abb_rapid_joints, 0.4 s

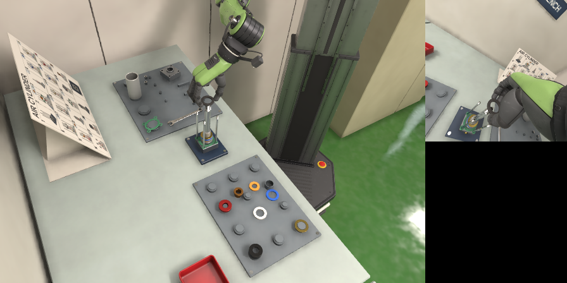R joints -7 35 120 -97 70, 398 -384 211, -1 -1 -100, 49 -87 0, 34, tips 14 22 124, 24 71 126, 6 71 125, -10 41 62. Torso joints 939. Base. Camera 1102 -274 881, -63 -8 -77, -16 99 3
MoveAbsJ [-7.0,35.0,119.8,-97.4,69.9], vmax, fine, tool0;
g_MoveTo 33.5;
Set_thumb [14.4,22.3,123.9];
Set_index [24.0,70.7,125.9];
Set_middle [6.2,71.0,125.3];
Set_ring [-9.9,40.6,62.0];
Set_torso [939.5];
Set_base [0.0,0.0,0.0];

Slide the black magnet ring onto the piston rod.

MoveAbsJ [-7.6,34.9,119.1,-95.7,69.4], vmax, fine, tool0;
g_MoveTo 18.6;
Set_thumb [14.1,26.3,123.0];
Set_index [23.5,68.3,124.9];
Set_middle [6.3,69.2,124.6];
Set_ring [-10.0,40.6,61.9];
